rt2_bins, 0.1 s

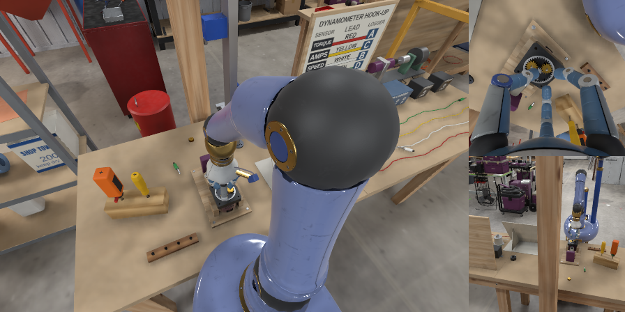R 352 9 147, 0 0 -100, -20 98 0, 29, tips 0 -23 146, 20 11 147, -20 11 146. Base. Camera 11 121 733, 59 -25 -77, -39 -92 0

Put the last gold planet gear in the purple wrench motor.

0 135 128 130 128 128 128 203 128 128 128 128 128 128 128 128 128 128 128 128
